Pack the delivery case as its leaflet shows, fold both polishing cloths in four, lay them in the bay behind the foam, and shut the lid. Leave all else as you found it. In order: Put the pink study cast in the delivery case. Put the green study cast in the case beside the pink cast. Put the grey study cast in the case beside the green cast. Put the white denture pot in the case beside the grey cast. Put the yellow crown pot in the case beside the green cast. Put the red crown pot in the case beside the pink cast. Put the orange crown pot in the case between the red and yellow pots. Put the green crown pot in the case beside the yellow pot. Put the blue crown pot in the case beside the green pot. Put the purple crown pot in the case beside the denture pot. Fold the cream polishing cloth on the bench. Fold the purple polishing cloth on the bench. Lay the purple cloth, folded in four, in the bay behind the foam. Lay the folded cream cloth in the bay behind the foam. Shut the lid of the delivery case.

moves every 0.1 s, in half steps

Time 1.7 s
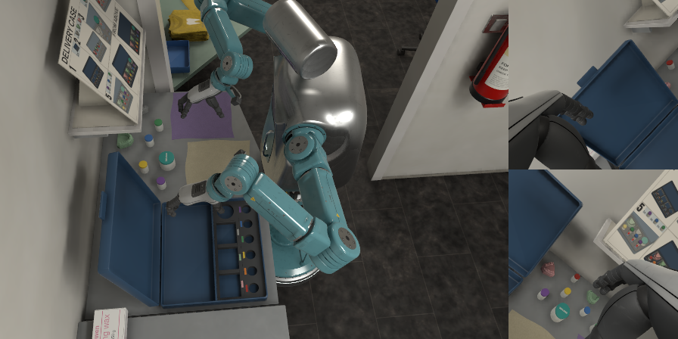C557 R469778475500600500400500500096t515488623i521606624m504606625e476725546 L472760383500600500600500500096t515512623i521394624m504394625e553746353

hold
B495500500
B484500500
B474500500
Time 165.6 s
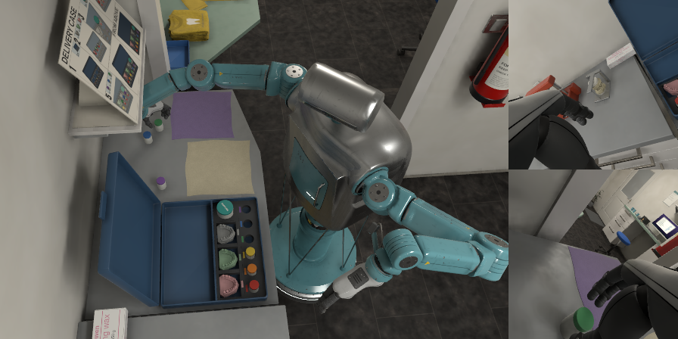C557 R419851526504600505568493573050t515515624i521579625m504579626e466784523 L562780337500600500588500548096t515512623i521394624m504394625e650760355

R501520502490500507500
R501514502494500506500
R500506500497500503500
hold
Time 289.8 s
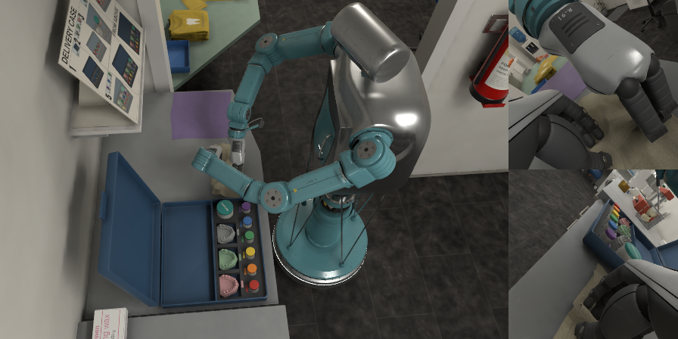C557 R496860479495600501493500400017t515530625i521563625m504559625e525797568 L478860481505600499493499400017t515471625i521438626m504438625e528803418

Rt500505500i500495500m500495500 Lt500493500i500506500m500504501
Rt500506500i500495500m500495500 Lt500498499i500507499m500505500
Rt501506500i500495500m500494500 L499508498i500507499m500506500
Rt501507500i500495500m500494500 Li500507500m500506500
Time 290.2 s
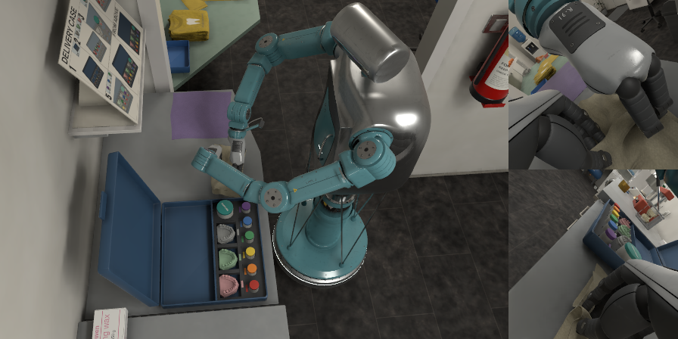C557 R496860480495600501493500400007t514533625i521558626m504554626e525797568 L478860481505600499493499400010t515470625i521445626m504444625e528803418

Rt501508499i500495500m500494499 Li500506500m500505500
Rt501503499i500494500m500493499 Li500507499m500505500
Ri500493500m500496499 Li500507498m500506500
Ri500492499m501498499 Li499504499
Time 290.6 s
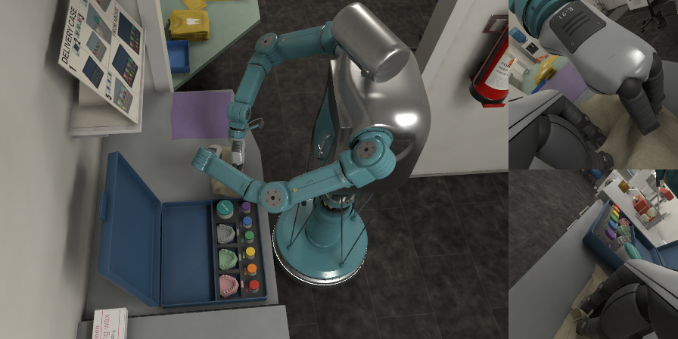C557 R496860479494600500493500400004t514533625i521553626m504551626e525797568 L478860481505600499493500400007t516472625i522450626m504450626e528803418

Rt501507499i500496499m501497499 L501508496t499493498i499504498m500501499
Rt501511497i500495498m501495498 Lt499488497i499506497m500501498
Rt502515496i499494497m500494497 Lt499486497i499507498m500502499
Ri499493497m500494497 Lm500502499
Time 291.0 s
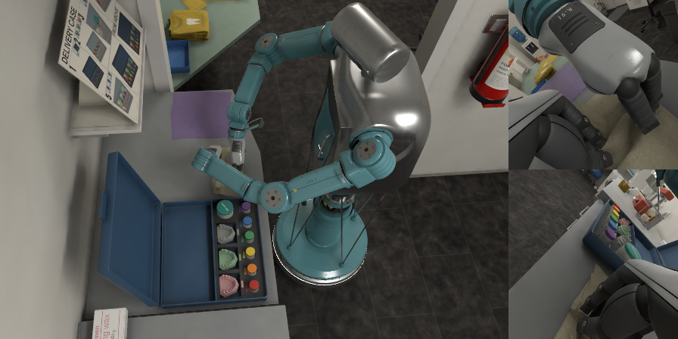C557 R496860479494600501493500400002t514534625i521551625m504551626e525797568 L478860481505600499493499400002t516469625i521453625m504452624e528803418

hold
hold
hold
R499498502 L499498498
R499488502 L501488498
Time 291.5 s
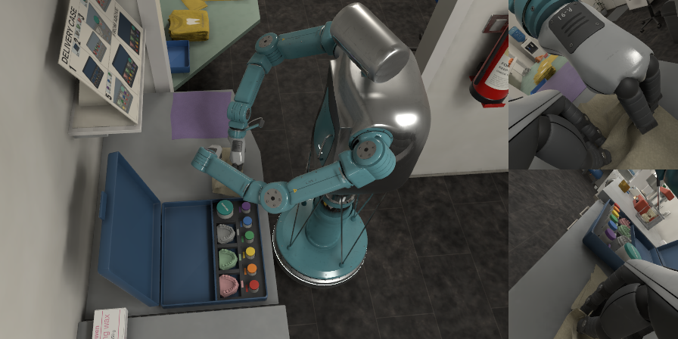C557 R496859480495600501493500400001t514534625i521551625m504551626e525797568 L478860481505600499493499400001t516467624i521452625m504451624e528803417

R498476501 L500476500
R500466500 L500464500
R500460500 L500460500
R500460500 L500462500
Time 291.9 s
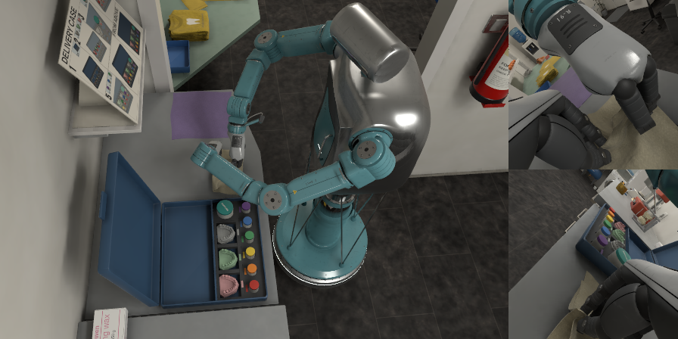C557 R496853480495600501493500400001t514535625i521551626m504551626e524794569 L478853481505600499493499400001t516467624i521452625m504451624e527801415

R500462500 L498462501
R502462499 L500462500
R500460500 L500460500
R498462499 L499460498
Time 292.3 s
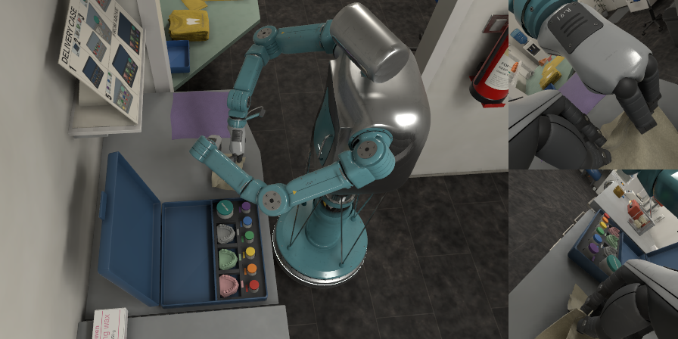C557 R496844480495600501493500400001t514535625i521551626m504551626e522791571 L478844481505600499493499400001t516467624i521452625m504451624e526799413

R499462498 L499462498
R499462498 L499462498
R501462496 L501462496
R500462494 L500462494
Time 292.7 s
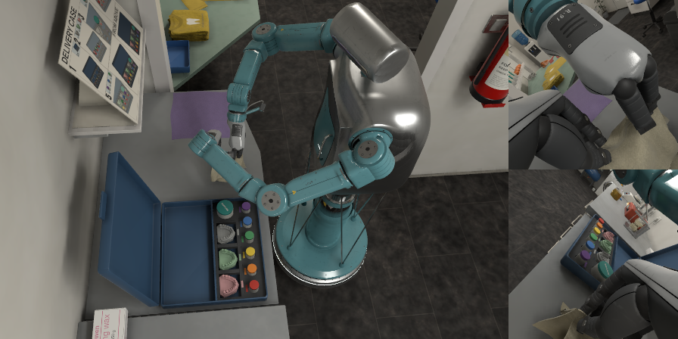C557 R496836479495600501493500400001t514535625i521551626m504551626e521787571 L478836480505600499493499400001t516467624i521452625m504451624e524796412

R500462492 L500462492
R500464492 L500464492
R500470494 L502472493
R501480496 L501480496
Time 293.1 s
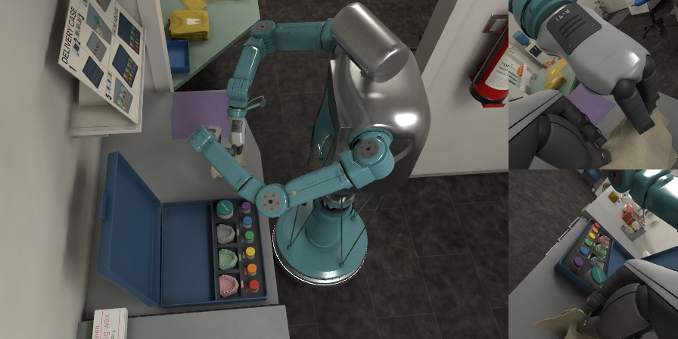C557 R496829478495600501493500400001t514535625i521551626m504551626e519784570 L478829478505600499493499400001t516467624i521452625m504451624e524793410

R501490498 L499488498
hold
R500500500
hold
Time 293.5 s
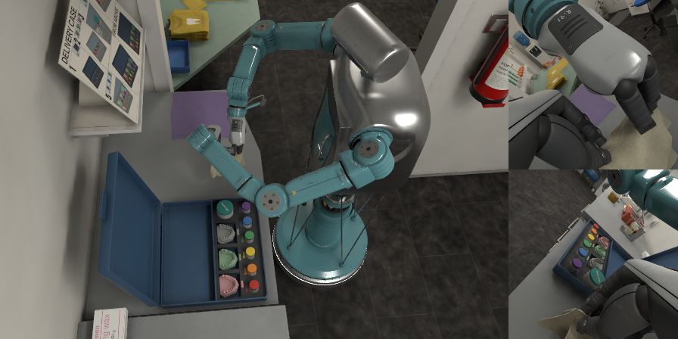C557 R496828477495600501493500400001t514535625i521551626m504551626e519783569 L478828478505600499493499400001t516467624i521452625m504451624e523793410

hold
hold
hold
hold
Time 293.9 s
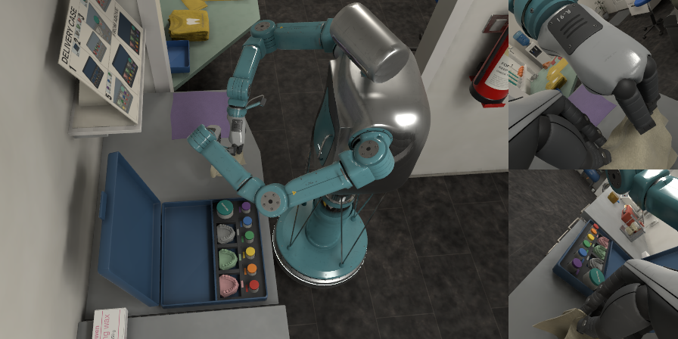C557 R496828477495600501493500400001t514535625i521551626m504551626e519783569 L478828478505600499493499400001t516467624i521452625m504451624e523793410

hold
hold
hold
hold
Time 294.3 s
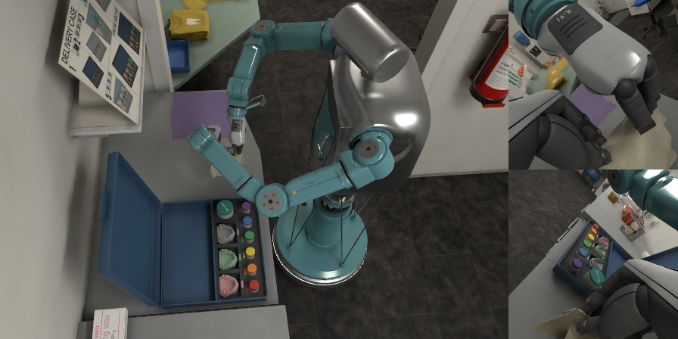C557 R496828477495600501493500400001t514535625i521551626m504551626e519783569 L478828478505600499493499400001t516467624i521452625m504451624e523793410

hold
hold
hold
hold
R500500494494500500500 L500500494494500500500
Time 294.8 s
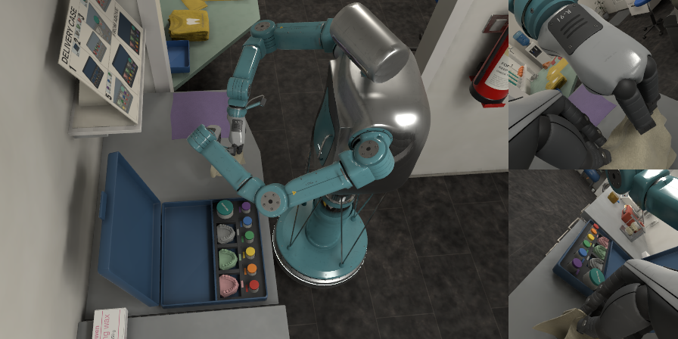C557 R496828477495600501493500400001t514535625i521551626m504551626e519783569 L478828478505600499493499400001t516467624i521452625m504451624e523793410

R500498487490498501500 L500498487488500502500
R500498481484496501500e504508505 L500498481484498501500
R499498477479496500500 L501498475479498500500
R499500477477496501500 L500498473477498501500
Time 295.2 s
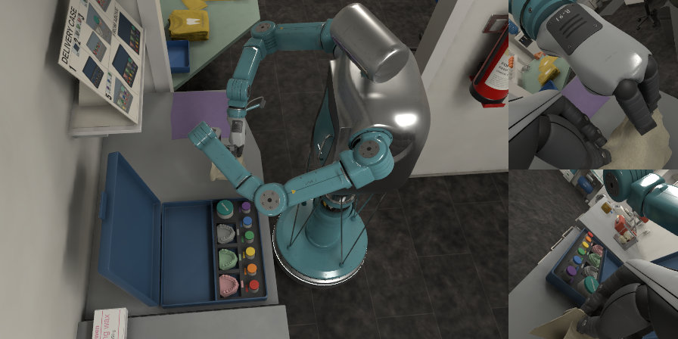C557 R496828473495599490495489401001t514535625i521551626m504551626e520786570 L478828474505599487494488401001t516467624i521452625m504451624e522790409

R499500477477496501500 L500500473477498501500
R499500477477496501500 L500502473479498500500
R501502475477496501500 L502502472479498500500
R501504475477496501500 L500504473477496501500e493480498
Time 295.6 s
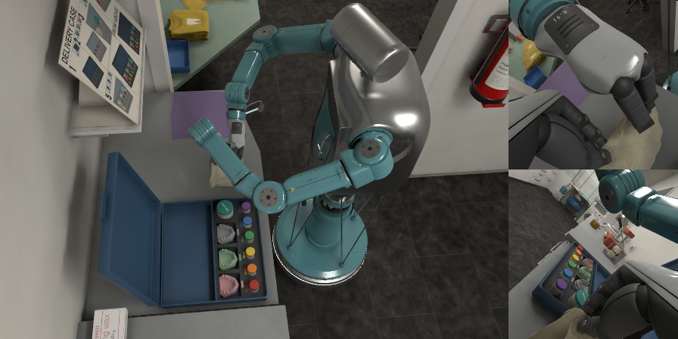C557 R496828467495596473498473404001t514535625i521551626m504551627e522791570 L478828468504596472496472404001t516467624i521452625m504451624e521787409

R503506476479494500500 L501506475477496501500
R503512482479494500500 L502510485479498500500
R501516491482496501500 L501516496483500499500
R501522504487500500500 L502524508489500499500
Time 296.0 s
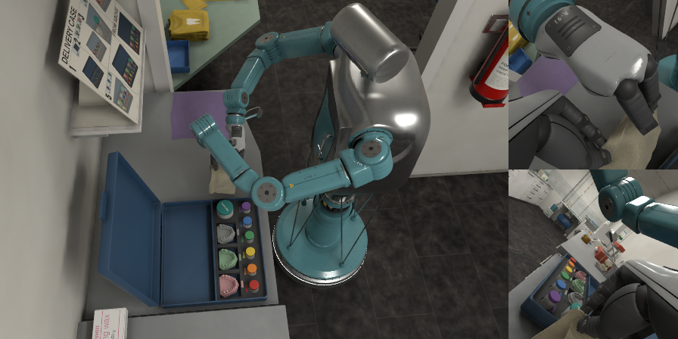C557 R496829463496592460502460408001t514535625i521551626m504551627e525797570 L478829464505591459497459409001t516467624i521452625m504451624e520785410

R500528515494500500500 L503526516494500500500
R502528520 L502528520
R501526523498500501500 L500526521
R501524523 L501524525
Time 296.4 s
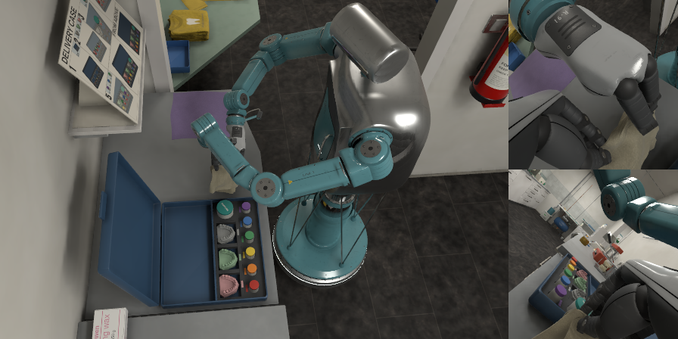C557 R497835467495590456502456410001t514535625i521551626m504551627e529801572 L479836467505589455497456410001t516467624i521452625m504451624e520787415

R501522523 L501522525
R501522525 L501522525
R500524527 L499522525
R500524527 L500522527
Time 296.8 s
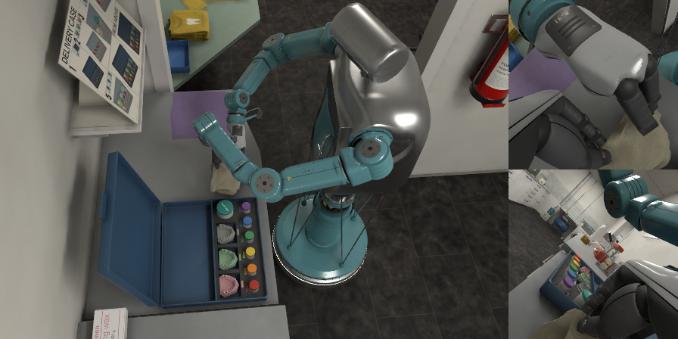C557 R497840472495590456502456410001t514535625i521551626m504551627e533803576 L479840472505589455497456410001t516467624i521452625m504451624e520788420

R500522527 L499522525
R501522525 L501522525
R501522523 L501522523
R501524523 L501522523
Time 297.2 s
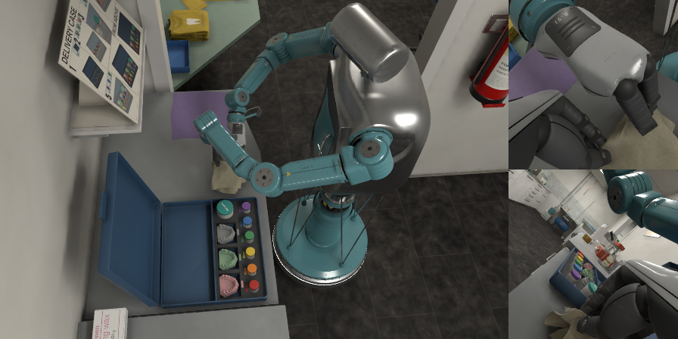C557 R497845477495590456502456410001t514535625i521551626m504551627e536805579 L479845478505589455497456410001t516467624i521452625m504451624e520790425

R501524523 L501524525
R501524525 L501524525
R501524525 L499522525
R499524525 L499522525e500496527
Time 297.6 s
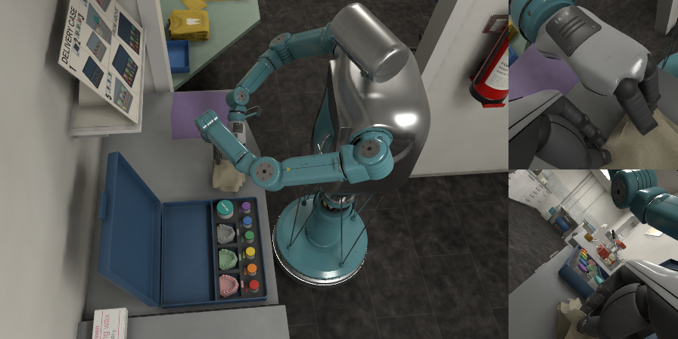C557 R497850483495590456502456410001t514535625i521551626m504551627e539807581 L479850483505589455497456410001t516467624i521452625m504451624e521791431

R501524525 L501524525e497490526
R501524525 L501522523e497488526
R501522523 L501520523e499490525
R500516519 L500516519e501492523
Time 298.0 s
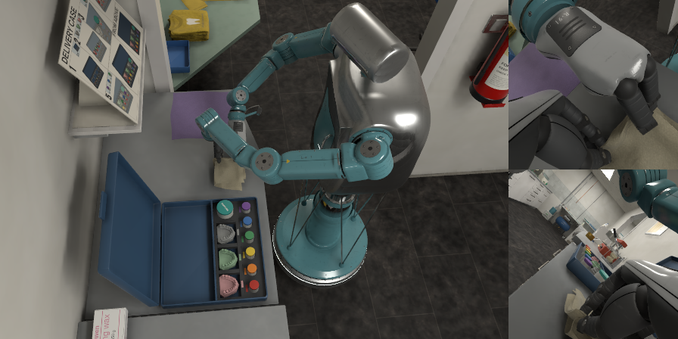C557 R497855488495590456502456410001t514535625i521551626m504551627e542809582 L479855488505589455497455411001t516467624i521452625m504451624e521789437

R500512513 L500512513e501494516
R500506506 L500506506
hold
hold
hold
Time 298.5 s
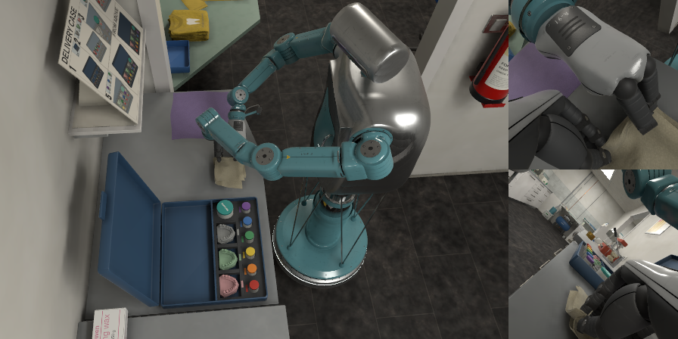C557 R497856489495590456502456410001t514535625i521551626m504551627e543809583 L479857490505589456497456410001t516467624i521452625m504451624e521788439

R501500502t502511497i500496498m501496498 L501500502t500492498i500504499m500499500
R501498504t501501498i500506500m500506499 L501498504t499500499i500493501m500490501
Rt501490499i500517500m500519500 Lt499508500i500480501m500484501
Rt500486499i500517500m500515499 Lt499512500i500477500m500481500
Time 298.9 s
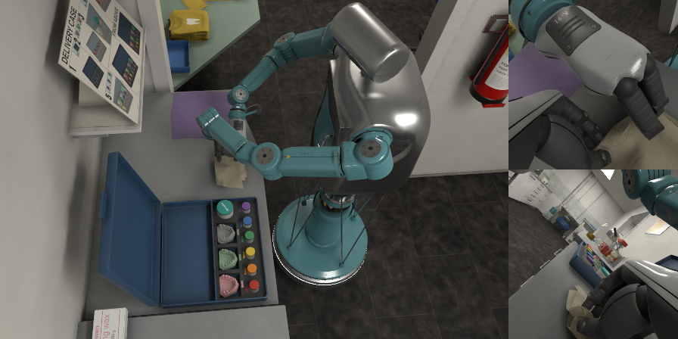C557 R498856490495590456502456410009t515534624i521558626m504558626e543809583 L479856490505589456497456410009t515468624i521446626m504442625e521788439

Rt500486500i500516499m500514499 Li500482500m500485500
Rt500493500i500508500
Ri500503500
hold
hold
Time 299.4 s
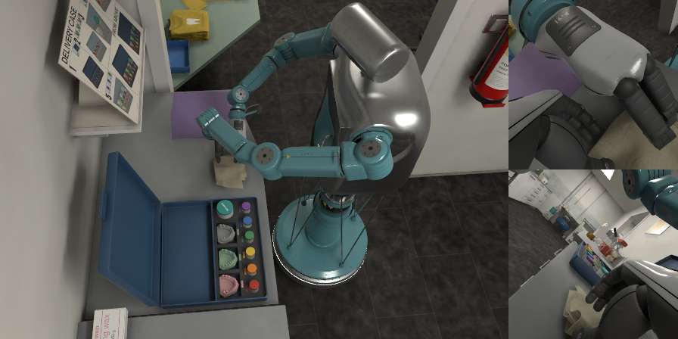C557 R497856490495590456502456410036t515521624i521572625m504572625e543809583 L479856490505589456497456410036t515479624i521428625m504427625e521788439

hold
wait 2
R500482506 L500480506
R499460517e493474525 L499458511e490476495
R497448532506504498500 L496442501507496502500e483468463
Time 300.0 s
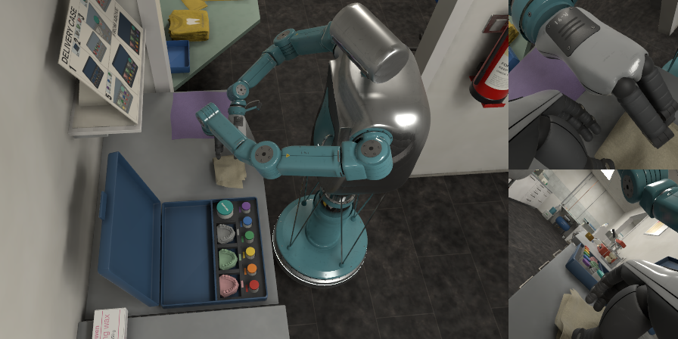C557 R497851492495590456502456410036t515521624i521572625m504572625e543806586 L479851492505590456498456410036t515479624i521428625m504427625e520786439

R498448542511510497500 L492440481516492504500e482476428
R498458540517516495500 L490452466525488505500e492492406
R500474534521520494500 L489468457527484506500
R498482528520522492500 L490480455527482506500
